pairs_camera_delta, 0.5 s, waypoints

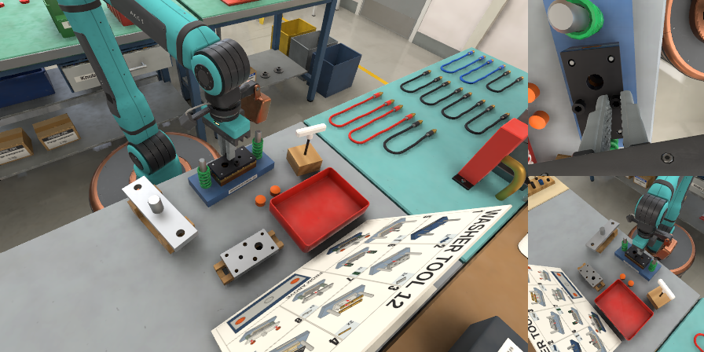R -90 -59 688, -5 63 77, -73 -55 40, 12. Camera 575, 6 -63 -77

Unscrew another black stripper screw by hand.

position x=+0 y=+0 z=+0 rotation rx=+2.7 ry=-32.7 rz=-39.7 grip=-3
